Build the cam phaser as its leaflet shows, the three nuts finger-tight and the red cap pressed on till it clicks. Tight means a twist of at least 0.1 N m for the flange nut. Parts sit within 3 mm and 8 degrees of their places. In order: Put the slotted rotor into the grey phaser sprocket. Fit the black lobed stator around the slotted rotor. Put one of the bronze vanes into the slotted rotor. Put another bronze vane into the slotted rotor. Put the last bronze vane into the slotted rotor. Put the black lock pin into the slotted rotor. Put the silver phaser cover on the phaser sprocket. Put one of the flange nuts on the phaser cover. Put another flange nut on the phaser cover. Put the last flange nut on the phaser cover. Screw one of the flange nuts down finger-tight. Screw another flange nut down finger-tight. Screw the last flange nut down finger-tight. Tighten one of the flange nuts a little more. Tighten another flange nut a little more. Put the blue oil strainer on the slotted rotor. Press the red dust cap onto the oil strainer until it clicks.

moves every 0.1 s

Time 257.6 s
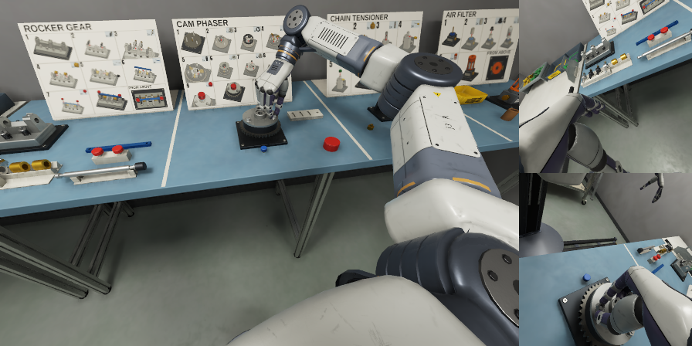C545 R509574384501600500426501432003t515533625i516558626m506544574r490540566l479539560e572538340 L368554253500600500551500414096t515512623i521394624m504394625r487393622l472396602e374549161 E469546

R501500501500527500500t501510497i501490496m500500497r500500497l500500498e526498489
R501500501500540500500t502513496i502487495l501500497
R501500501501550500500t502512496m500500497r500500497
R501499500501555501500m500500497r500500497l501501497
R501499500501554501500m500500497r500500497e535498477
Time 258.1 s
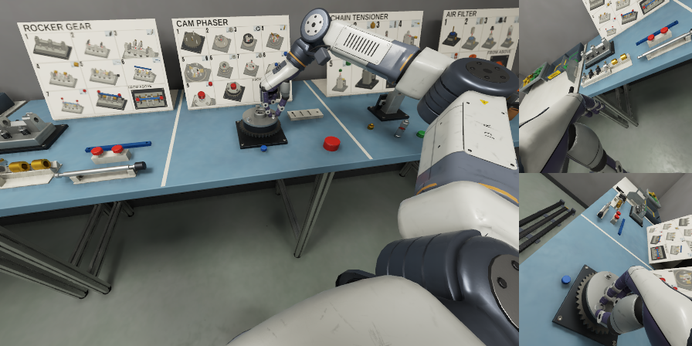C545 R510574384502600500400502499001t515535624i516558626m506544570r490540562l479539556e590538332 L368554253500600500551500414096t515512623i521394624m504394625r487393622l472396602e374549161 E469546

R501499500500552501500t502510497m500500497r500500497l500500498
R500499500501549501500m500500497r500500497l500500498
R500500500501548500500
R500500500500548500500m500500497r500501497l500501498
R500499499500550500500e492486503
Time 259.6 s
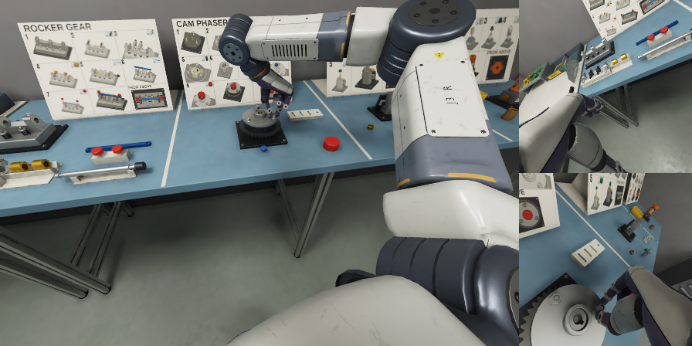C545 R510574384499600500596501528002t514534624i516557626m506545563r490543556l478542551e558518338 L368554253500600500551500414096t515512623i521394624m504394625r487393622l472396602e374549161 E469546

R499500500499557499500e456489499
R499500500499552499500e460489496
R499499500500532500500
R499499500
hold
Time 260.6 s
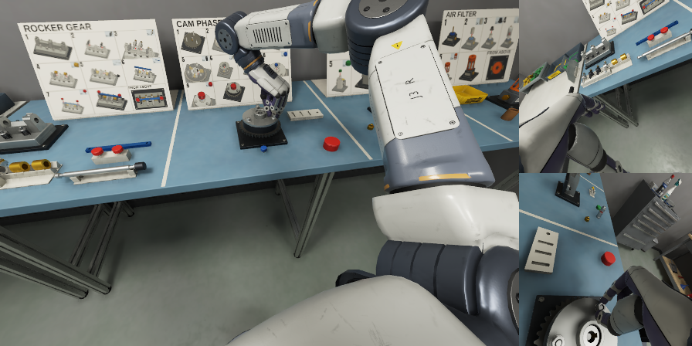C545 R510574384499600500595501470003t514534624i516559626m506545563r490543556l478542551e545514337 L368554253500600500551500414096t515512623i521394624m504394625r487393622l472396602e374549161 E469546

R500500501500455500500t500495500i500504499
R500499500500448500500
R501500499500446500500t500499500i500502500
R500500500500446500500i499503500m500500502r500499501l500499501e546504493
R500500500500447500500t500501500i499501500m500501504r500500503e551518496
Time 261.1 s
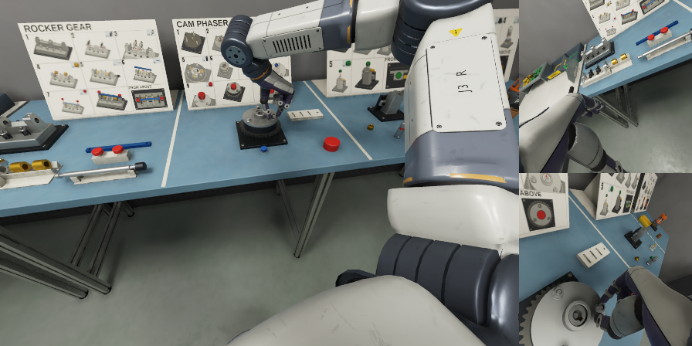C545 R510574384499600499583501556010t514530624i515563626m506545563r490543556l478542551e562510333 L368554253500600500551500414096t515512623i521394624m504394625r487393622l472396602e374549161 E469546

R500500500500447500500t501501500m500500505r500499505l501498505e555529497
R501500501500447500500i500499500m500499507r500497505l501499503
R501500501500446501500r500498506l501499506
R500500500500446501500m500500503
R500500500500447501500m500500502r500501503l500499504
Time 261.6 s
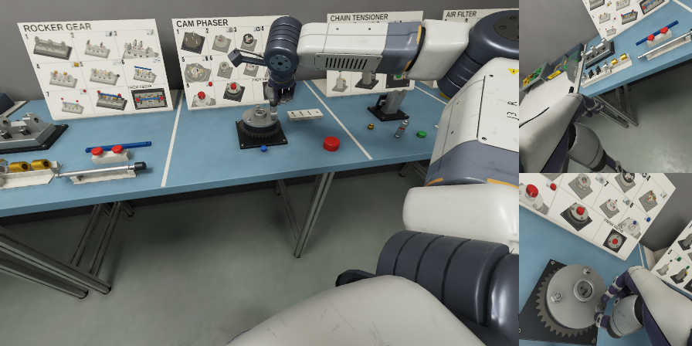C545 R510574384500600499501501600008t515530624i515564626m507544571r490540564l479540557e588524329 L368554253500600500551500414096t515512623i521394624m504394625r487393622l472396602e374549161 E469546

R500501500500448500500m500500502r500500502l500500502
R501501501500450501500m500499503l500500501e522519490
R500501501499452501500
R500500501499453501500
R500500501499454501500
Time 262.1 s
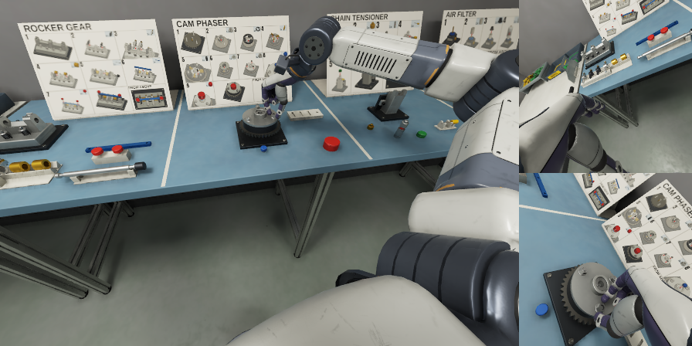C545 R510574384501600500422501563008t515530624i515563626m507543574r490540566l478539559e597534325 L368554253500600500551500414096t515512623i521394624m504394625r487393622l472396602e374549161 E469546

R500500501499453501500e490517512
R500501500500449500500
R500502500500447500500
R499500500500445501500
R499500500499446500500e455496523
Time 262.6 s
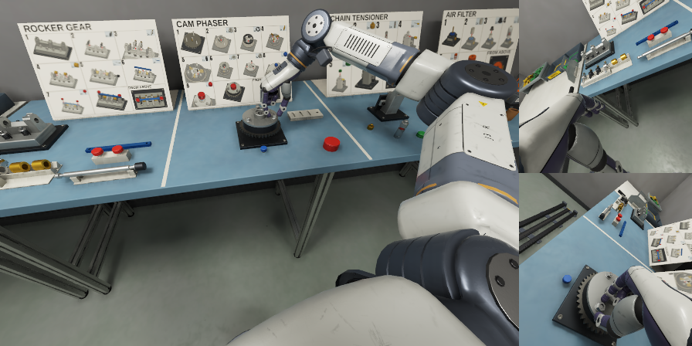C545 R510574384500600501403501476008t515530624i515563626m507543574r490540566l478539559e586539334 L368554253500600500551500414096t515512623i521394624m504394625r487393622l472396602e374549161 E469546

R499500500499446499500
R499499500500458500500
R499500499500478500500
hold
hold
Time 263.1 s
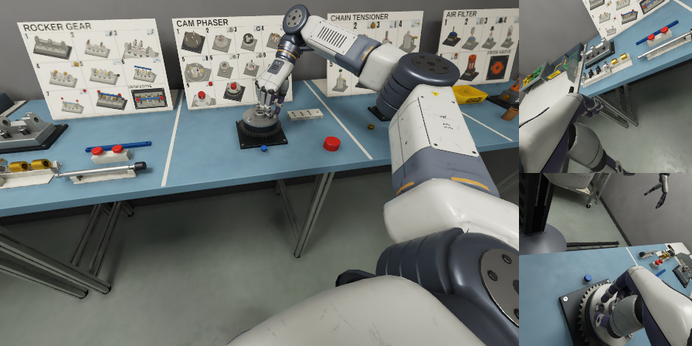C545 R510574384499600501432500427008t515530624i515563626m507543574r490540566l478539559e571538341 L368554253500600500551500414096t515512623i521394624m504394625r487393622l472396602e374549161 E469546

hold
R499500500500501499500t500504500i501494500
R500500500500503499500
R500500500500505500500t500504500i501494500
R500500500500509500500t500499500i500495500
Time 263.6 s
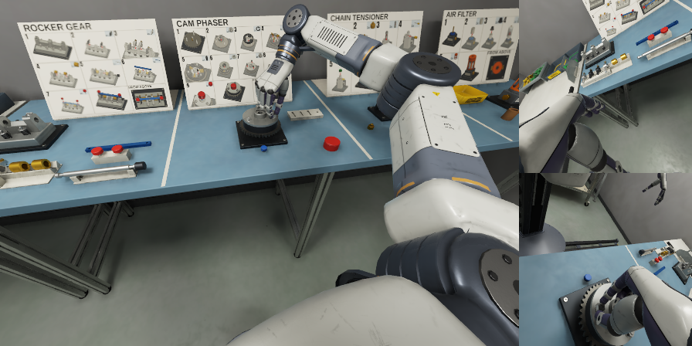C545 R509574384500600501429501430003t515533624i516559626m507543574r490540566l478539559e571538340 L368554253500600500551500414096t515512623i521394624m504394625r487393622l472396602e374549161 E469546

R501500500500518500500t501503499i501495498
R501500501500528500500t501508497i501491496m500500497r500500498l501500498e527498489
R501500501500540500500t502512496i502489495r500500497
R501500501500550500500m500500497l501500497
R501500500500554501500t501510497m500500497r500500497
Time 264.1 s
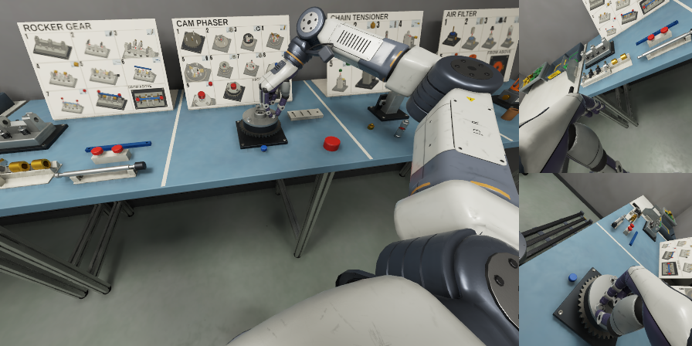C545 R510574384502600500402502479001t515534623i516557625m507543572r490540563l479539557e586538334 L368554253500600500551500414096t515512623i521394624m504394625r487393622l472396602e374549161 E469546

R501499500501555501500m500500497r500500497l500500498e536500477
R501499500501552501500m500500497l500500498
R501499500501549501500m500500497r500500497l500500498
R501500500500548500500e508493492
R500500500500548500500t503509497m500500497r500501497l500501498
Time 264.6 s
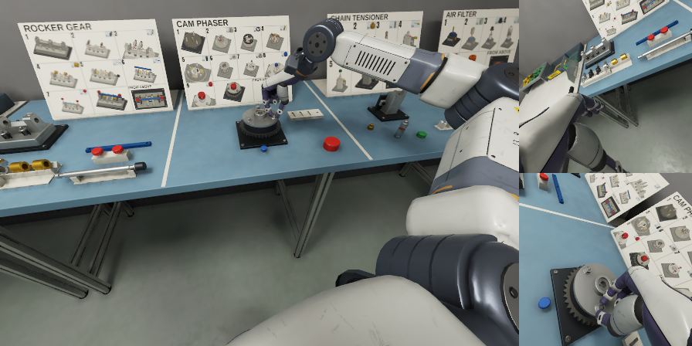C545 R510574384500600499424501565001t514535623i516558625m507544567r490540559l479539554e597537326 L368554253500600500551500414096t515512623i521394624m504394625r487393622l472396602e374549161 E469546

R500499500501550500500
R500500500501552499500t503509498m500500497l500501498e482483509
R500500499500553499500r500501498
R500499499500555499500
R500500499500557499500m500501499r499501499l500501499e457477517
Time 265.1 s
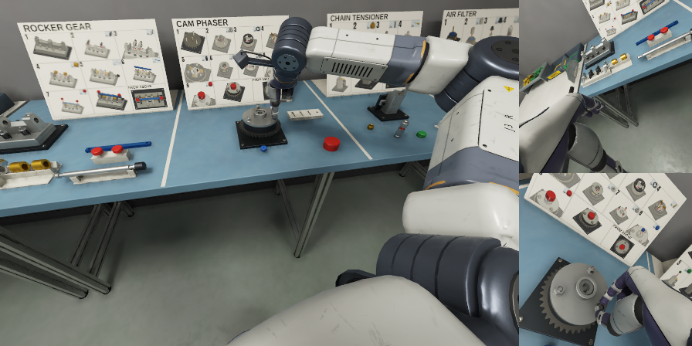C545 R510574384499600499507501600001t515535624i516558625m507544564r490542556l478541552e587529331 L368554253500600500551500414096t515512623i521394624m504394625r487393622l472396602e374549161 E469546

R500500500500557499500
R500499500500557499500e450482515
R499500499500556499500e449485513
R499500499500557498500e449485509
R499500499499556499500e451485505
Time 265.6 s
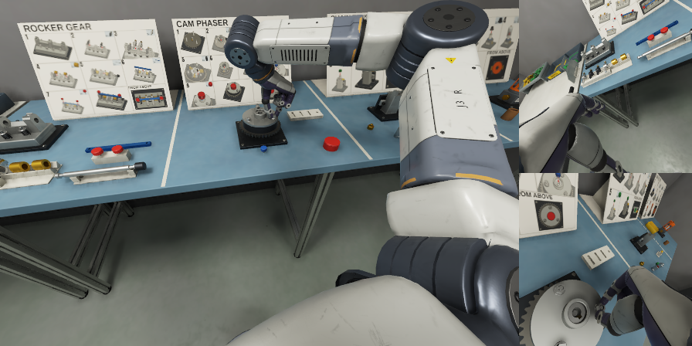C545 R510574384499600500589501547002t515534624i516557625m507545563r490542556l478542551e563520338 L368554253500600500551500414096t515512623i521394624m504394625r487393622l472396602e374549161 E469546

R499500500499556499500e455490503
R499500500499557499500e456489499
R499500500500552499500e460488497
R499499500500532499500
R499499500500512500500
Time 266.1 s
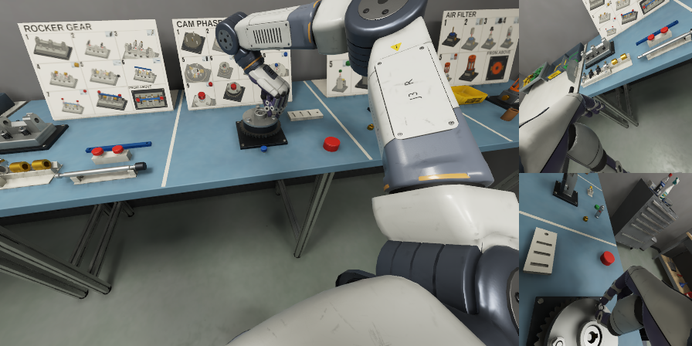C545 R510574384500600501592500462002t515534624i516558625m507545563r490542556l478542551e544515337 L368554253500600500551500414096t515512623i521394624m504394625r487393622l472396602e374549161 E469546

hold
hold
R500500500500494500500t502507498i501492498r500501500
R500500501500486500500t500502499i500498499r500501500e503493496
R500500501500471500500t500499500i500501500r500499500
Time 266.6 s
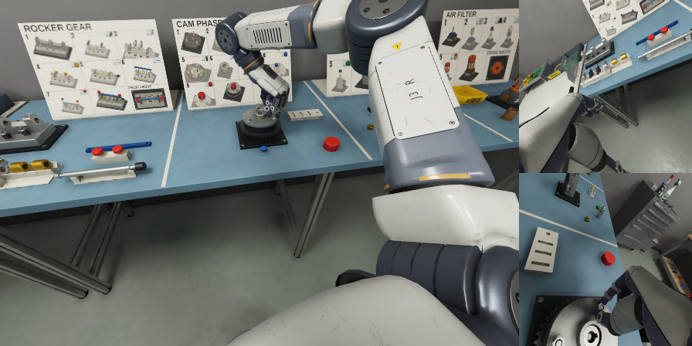C545 R510574384499600500595501469002t515534624i516558626m507545563r490543556l478542551e545514337 L368554253500600500551500414096t515512623i521394624m504394625r487393622l472396602e374549161 E469546

R500500500500456500500t500496500i500503500r500499500
R500500500500448500500e531486490
R500500500500446500500
R500500500500446500500t499500500e545503494
R500500500500447500500t500501500i500501499m500500502r500500501l500499501e553519498
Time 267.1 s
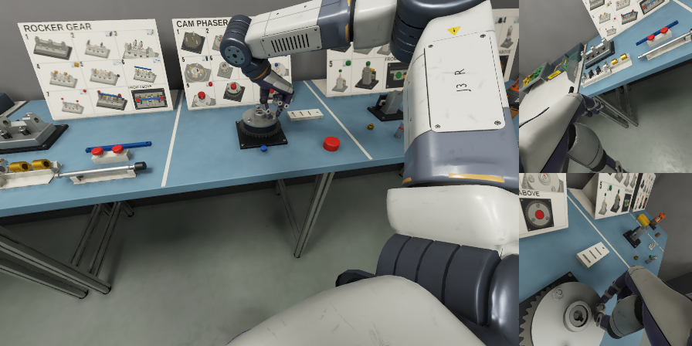C545 R510574384500600500584501555007t515531624i516561626m507545563r490542556l478542551e561510333 L368554253500600500551500414096t515512623i521394624m504394625r487393622l472396602e374549161 E469546

R500500500500447500500m500498503r500499502e555529498
R501500500500447500500m500498503
R501500501500447501500t500499500i499501500m500498504r500499506l501499505
R500500500500447501500i499501501m500499504l501499505
R500500500500447501500m499501506r500500504l501499503
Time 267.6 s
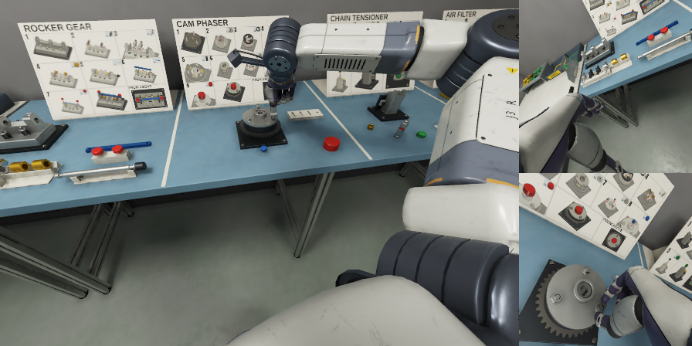C545 R510574384500600499503501600007t515531624i515563625m507542568r490540562l478540556e587524329 L368554253500600500551500414096t515512623i521394624m504394625r487393622l472396602e374549161 E469546

R501501500500447500500r500500502l500500502
R501501501500450501500m499501504r500500502l500500502
R500501501499452501500r500500502e513514494
R500500501499453501500r500500502l500500502
R499500501499454501500
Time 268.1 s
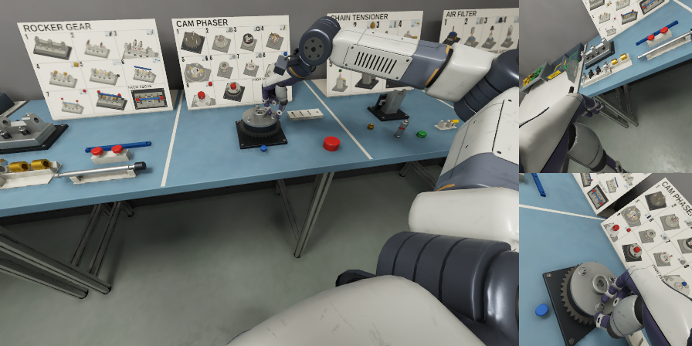C545 R510574384501600500423501564008t515531624i515563626m506543574r490540565l478539558e597533325 L368554253500600500551500414096t515512623i521394624m504394625r487393622l472396602e374549161 E469546

R500500501499453501500r500500501l501500501e490516512
R500501501500450500500
R500502500500447500500
R499500500500445500500
R499500500499446500500
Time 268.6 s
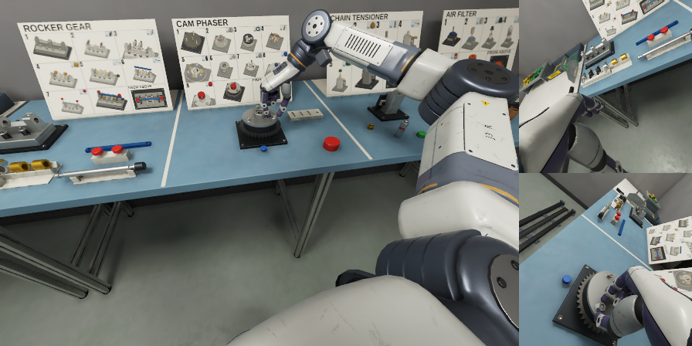C545 R510574384501600501402501479007t515531624i515563626m506543574r490540566l479540559e586538334 L368554253500600500551500414096t515512623i521394624m504394625r487393622l472396602e374549161 E469546

R499500500499446500500e450496522
R499500500500456500500
R499500499500476500500
R500500499500493499500
hold
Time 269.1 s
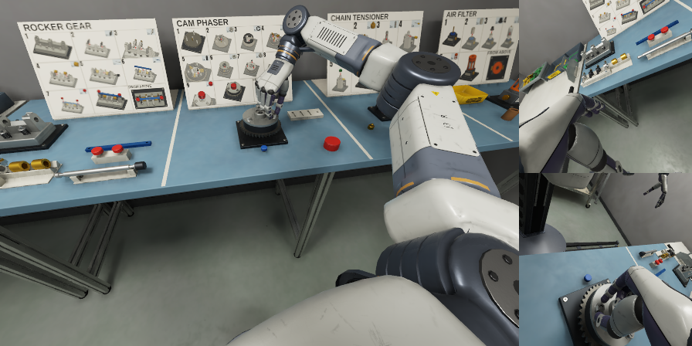C545 R509574384499600500431500427007t515531624i515563626m506543574r490540566l479540559e571537341 L368554253500600500551500414096t515512623i521394624m504394625r487393622l472396602e374549161 E469546

R501500501500500499500
hold
hold
R500500500500501500500t501504501i501494500
R500500500500502500500
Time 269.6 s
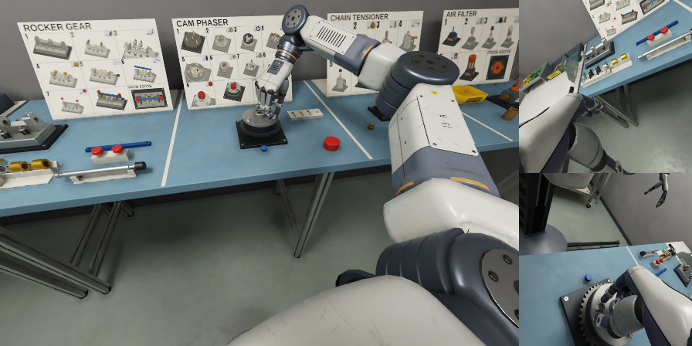C545 R510574384500600500431500427007t515531624i515562626m506543574r490540566l479540559e570537341 L368554253500600500551500414096t515512623i521394624m504394625r487393622l472396602e374549161 E469546

R500500500500505500500t501504500i501493500
R500500500500510500500t500506500i500498500
R501500500500518500500t500505498i501495498
R501500500500527500500t500509497i501491496m500500498r500500498l500500498
R501500500500540500500t502512496i502486495m500500497r500500497e537500484
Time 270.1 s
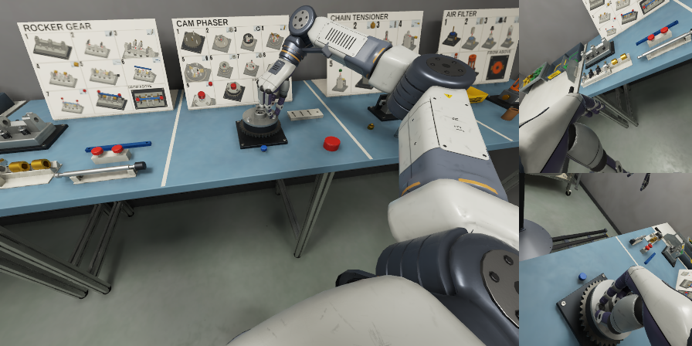C545 R510574384501600500415501447001t514534624i516558626m506543574r490540566l479540559e577538338 L368554253500600500551500414096t515512623i521394624m504394625r487393622l472396602e374549161 E469546

R501500501500550500500l501500497
R501499500501555500500m500500497r500500497
R501500500501554501500m500500497r500500497l501500498e534499478
R501500500501551501500l500500498
R500500500500549501500m500500497r500500497l500500498
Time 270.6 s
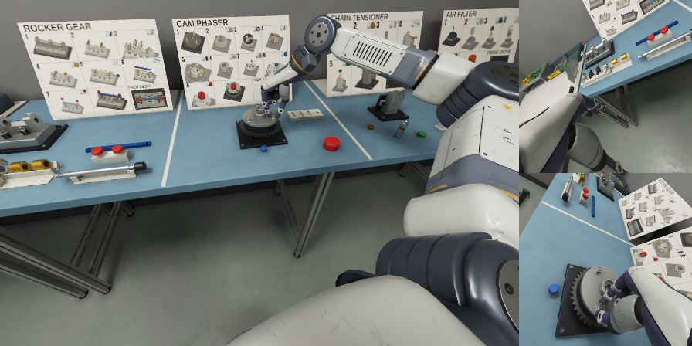C545 R510574384501600500407501535001t514535624i516558626m506544569r490540561l479540555e596538328 L368554253500600500551500414096t515512623i521394624m504394625r487393622l472396602e374549161 E469546

R500500500500548500500
R500500500500548500500m500500497r500501497l500501498
R500500500501549499500e492486503
R500500499501552499500t503512496m500500497r500501498l500501498
R500500499500554499500
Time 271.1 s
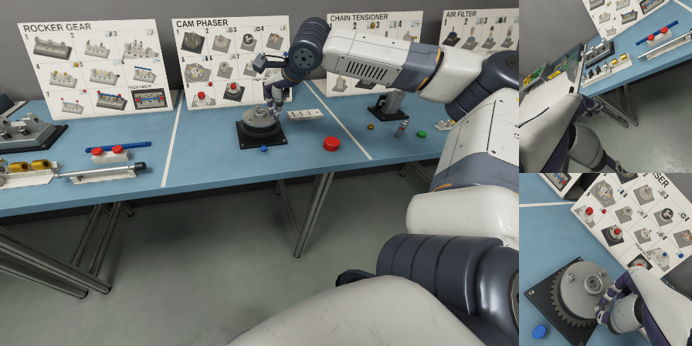C545 R510574384500600499468501595001t514535624i516558626m506544566r490541558l479541553e594533327 L368554253500600500551500414096t515512623i521394624m504394625r487393622l472396602e374549161 E469546

R500500500500555499500e464477516
R500500500500556499500m500501498r499501499l500501499
R500499500500557499500e452479517
R500500500500557499500
R499500499500557498500r500502499e448485513
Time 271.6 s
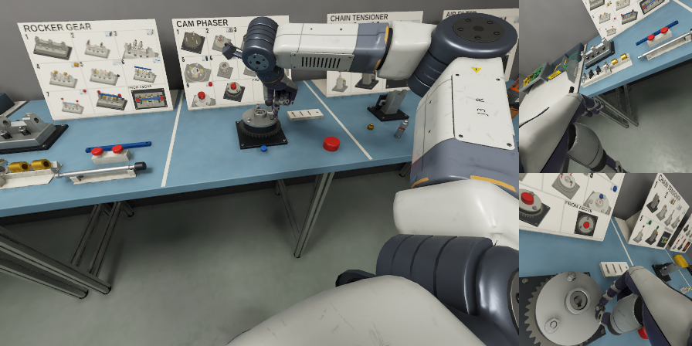C545 R510574384498600500563502578002t514534624i516557626m506545563r490542556l478542551e573524336 L368554253500600500551500414096t515512623i521394624m504394625r487393622l472396602e374549161 E469546

R499500499499557498500e447482508
R499500499499557499500e450482504
R499500500499556499500e455490503
R499500500499556499500e457491500
R499500500499552499500e460489497
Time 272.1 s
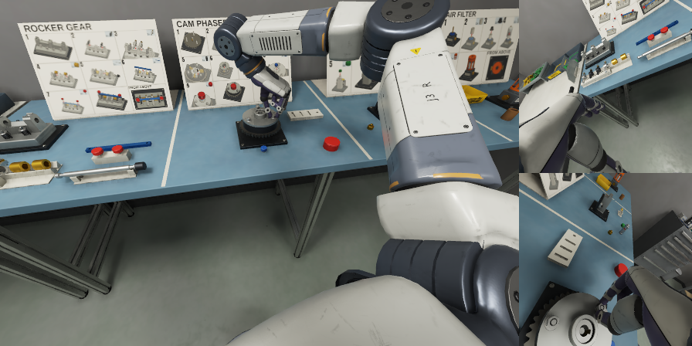C545 R510575384499600500599501488002t514534624i516557626m506545563r490543556l478542551e550517338 L368554253500600500551500414096t515512623i521394624m504394625r487393622l472396602e374549161 E469546

R499499500500533499500
hold
hold
hold
R499500500500494500500t503508498i501492497
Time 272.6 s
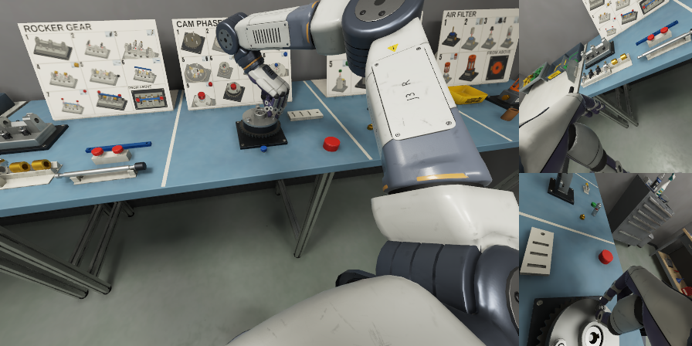C545 R510574384500600500592500461002t514535624i516557626m506545563r490543556l478542551e544515338 L368554253500600500551500414096t515512623i521394624m504394625r487393622l472396602e374549161 E469546

R500500500500486500500t501502499i501497499
R500499500500471501500t500498500i500501500e512488494
R500500501500456500500t499496500i500503500
R500500500500448500500t499495500i499504500
R500500500500447500500e536490490
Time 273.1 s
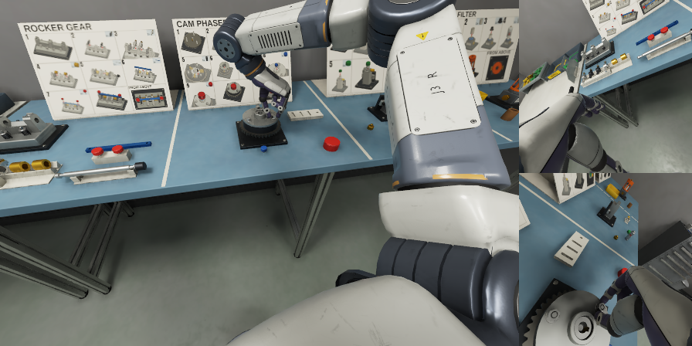C545 R510575384500600500598500518007t514531624i516561626m506545563r490543556l478542551e552510335 L368554253500600500551500414096t515512623i521394624m504394625r487393622l472396602e374549161 E469546

R500500500500447500500t500499500e544501493
R500500500500447500500i500502500m500500502r500499502l500499501e552516496
R500500500500446501500i500501499m500497504r500500504l500500503e557531498
R501500501500446500500m500500505r500499504l501498504
R501500501500447500500m500500504r500497504l501498506
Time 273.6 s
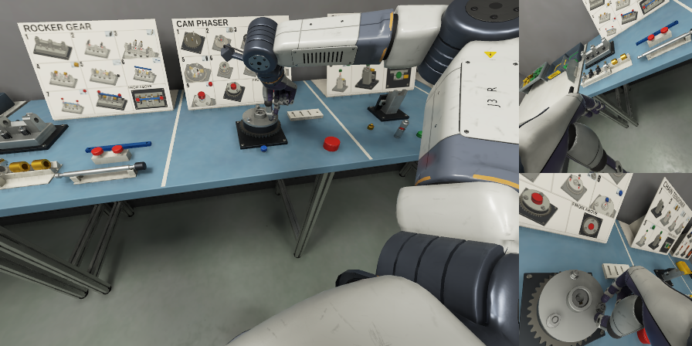C545 R510574384500600499540501591008t514530624i515563625m506543566r490543559l478541554e577519332 L368554253500600500551500414096t515512623i521394624m504394625r487393622l472396602e374549161 E469546

R500500500500447500500t501501500m500500507r500497504
R500500500500447501500i500499500m500500506r500500503l500499504
R501501500500447501500m500500505r500501503
R501501501500450501500r500500502
R501500501499453501500r500500502e513514494
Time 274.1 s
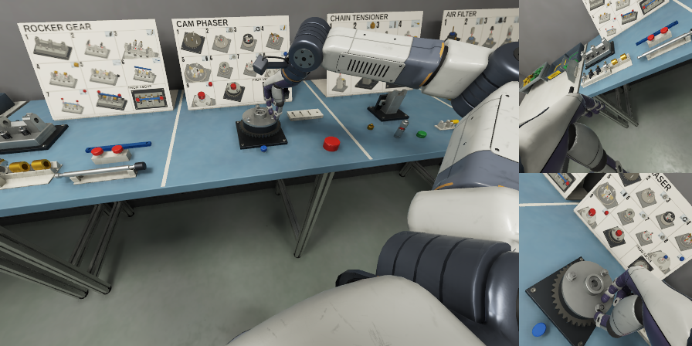C545 R510574384501600500449501586008t515531624i515563625m506543574r490541564l478539559e596532326 L368554253500600500551500414096t515512623i521394624m504394625r487393622l472396602e374549161 E469546

R500500501499454501500
R499500501499453501500r500500501
R500501501499453501500e490516512
R500501500500450500500
R500502500500447500500
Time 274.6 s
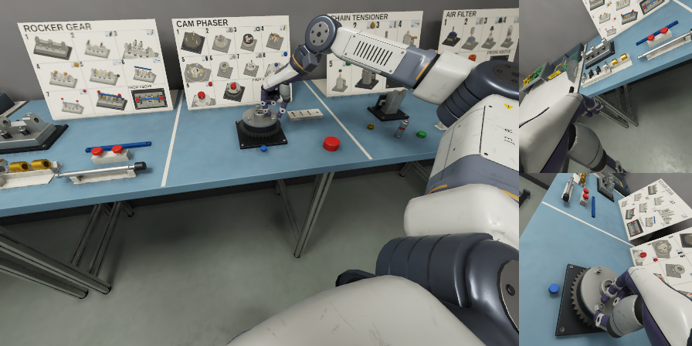C545 R510574384501600500402501517007t515531624i516562625m506544574r490541566l478539559e593538329 L368554253500600500551500414096t515512623i521394624m504394625r487393622l472396602e374549161 E469546

R499500500500446500500
R499500500499446500500
R499500500499446500500e450495522
R499501499499455500500
R499500499500476499500
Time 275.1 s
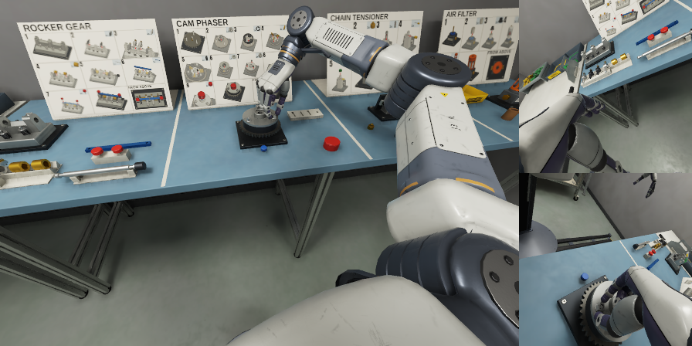C545 R510574384499600500423500436007t515531624i515563625m506544574r490541566l478539559e572538340 L368554253500600500551500414096t515512623i521394624m504394625r487393622l472396602e374549161 E469546

hold
hold
hold
hold
Rt500504500i500497500
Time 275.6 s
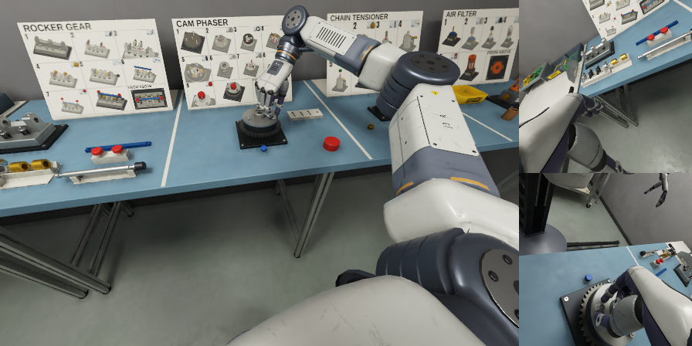C545 R510574384500600500431500427007t515531624i515563625m506544574r490541566l478539559e570537341 L368554253500600500551500414096t515512623i521394624m504394625r487393622l472396602e374549161 E469546

R500500500500502500500t500505500i500496500
R501500500500505500500
R500500500500509500500t500499500i501496500
R500500500500518500500i501496500
R500500500500527500500t500505499i500497499
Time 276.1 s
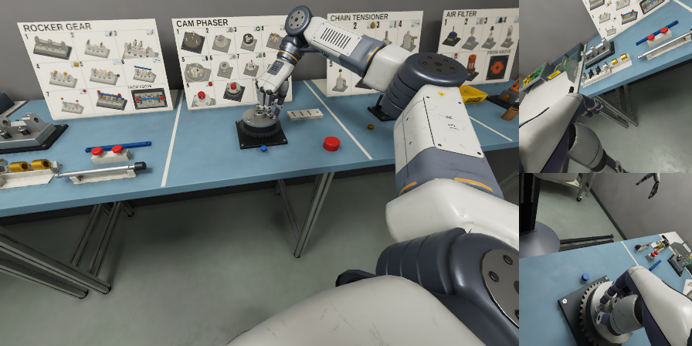C545 R509574384501600500421501438004t515532625i516558626m506544574r490541566l478539559e574538339 L368554253500600500551500414096t515512623i521394624m504394625r487393622l472396602e374549161 E469546

R501500501500540500500t501511497i500495498m500500498r500500498l501501498e538502483
R501500501500550500500t501514496i501490496m500500497r500500497
R501500500501554501500l501501497e542500476
R501500500501554501500t501511497i502488496m500500497r500500497
R500499500500551501500m500500497r500500497l500500498
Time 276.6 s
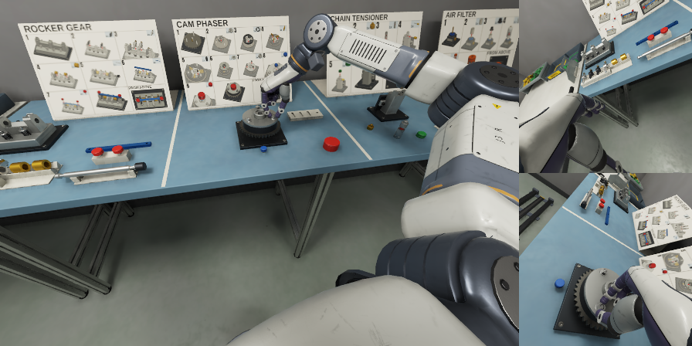C545 R510575384501600500402501519001t514535624i516558625m506544571r490541563l479540556e593539329 L368554253500600500551500414096t515512623i521394624m504394625r487393622l472396602e374549161 E469546

R500500500500548501500i502489496m500500497l500500498
R500500500500547500500t502511497m500500497r500500497l500500498e508493492
R500500500500547500500
R500500500500548500500i501490497m500500497r500501497l500501498
R500500500500551500500e484484508
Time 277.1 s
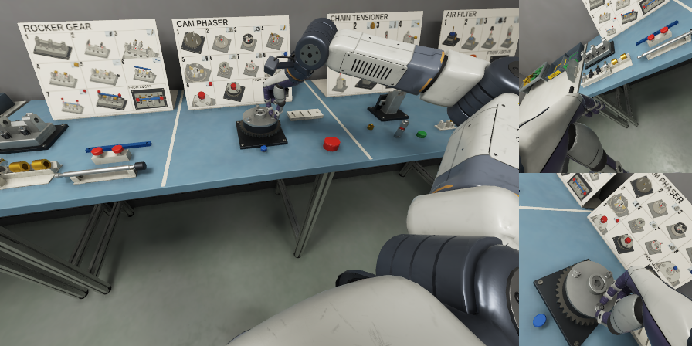C545 R510575384500600499450501586001t514535624i516558625m506544567r490541559l479540554e596535326 L368554253500600500551500414096t515512623i521394624m504394625r487393622l472396602e374549161 E469546

R500500500500553500500i502489496m500500497r500501498l500501498
R500500500500555499500
R500500500499556499500e456477518
R500500500499557499500i501490496m500501498r499501499l500501499
R500500500500557499500e449482516
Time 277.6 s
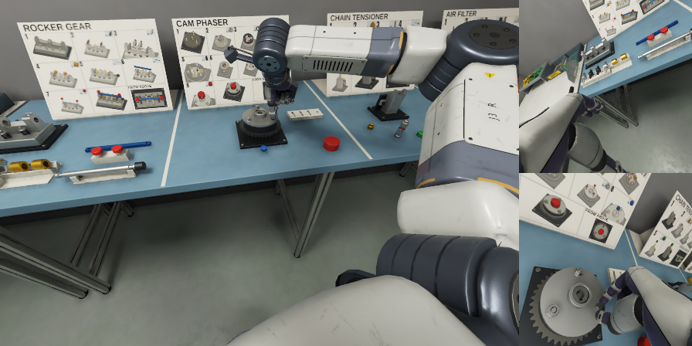C545 R510574384499600500544501590001t514535625i516558625m507544564r490542557l478541551e579525334 L368554253500600500551500414096t515512623i521394624m504394625r487393622l472396602e374549161 E469546

R499500500499556499500e449486514
R499500499499557499500e448483509
R500500499499557499500e450483504
R500500499499558499500e454490503
R499500500499557499500e456491501
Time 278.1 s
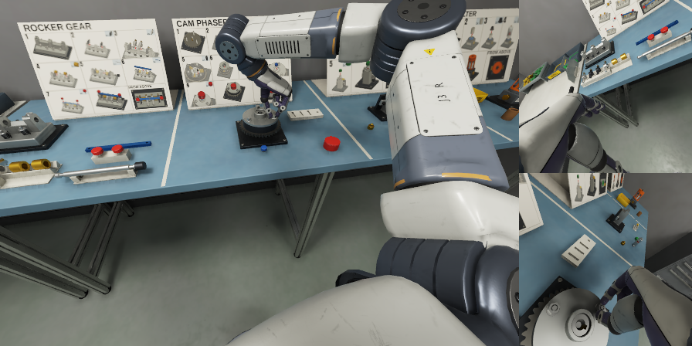C545 R510574384499600501599501510002t514535625i516558625m507545562r490542556l478542551e555518338 L368554253500600500551500414096t515512623i521394624m504394625r487393622l472396602e374549161 E469546

R499500500498553500500e459489498
R499499500499534500500t504512496r500501500
R499499500500514500500
hold
Rt503507498i501493498
